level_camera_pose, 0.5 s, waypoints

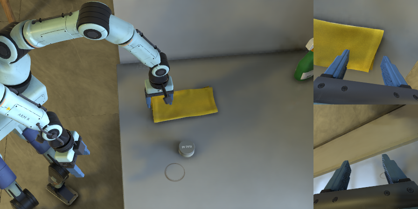R -249 1331 677, 28 96 -3, 14 -1 99, 70. L 0 1428 980, 1 100 1, -99 1 -17, 70. Camera 2090, -1 83 56, 100 1 0
R438833419528596497514499599070 L500857495501600501401501483070

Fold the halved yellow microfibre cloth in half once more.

R435833415526597495517500599070 L500859495500600500402500480070
